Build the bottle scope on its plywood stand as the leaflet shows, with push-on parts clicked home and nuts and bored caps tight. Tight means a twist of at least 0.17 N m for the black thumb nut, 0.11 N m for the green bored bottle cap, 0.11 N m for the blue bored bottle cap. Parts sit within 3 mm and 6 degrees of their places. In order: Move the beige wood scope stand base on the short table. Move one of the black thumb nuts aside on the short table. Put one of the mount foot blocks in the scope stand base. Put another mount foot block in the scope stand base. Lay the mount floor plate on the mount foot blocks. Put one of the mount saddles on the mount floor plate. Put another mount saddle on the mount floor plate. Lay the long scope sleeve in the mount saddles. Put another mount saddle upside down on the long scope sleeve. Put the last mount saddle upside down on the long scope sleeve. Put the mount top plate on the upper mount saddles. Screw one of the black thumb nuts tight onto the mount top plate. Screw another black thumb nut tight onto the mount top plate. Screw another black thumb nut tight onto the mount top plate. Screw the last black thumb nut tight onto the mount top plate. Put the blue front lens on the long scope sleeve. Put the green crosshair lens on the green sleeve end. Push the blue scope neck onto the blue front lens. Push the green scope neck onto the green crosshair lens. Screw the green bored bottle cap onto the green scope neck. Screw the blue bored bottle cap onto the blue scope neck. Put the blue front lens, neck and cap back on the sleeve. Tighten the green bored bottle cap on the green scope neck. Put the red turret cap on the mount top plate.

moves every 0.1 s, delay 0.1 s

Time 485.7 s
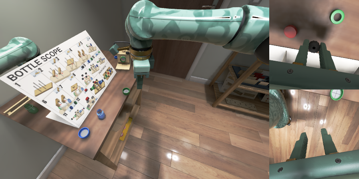C547 R502577330500600501494500600031e570520303 L389606355500600500530500595023e377550284 E503548

L499499498
L495496494499500499500
L491491488498499497500
L488486482498499494500
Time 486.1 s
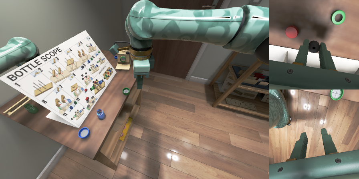C547 R502577330500600500494500600031e570520303 L387605353501600499530501595023e375549281 E503548

L487480482499499492500
L489469505505500494500
L493459532511500498500
L496454545514500501500
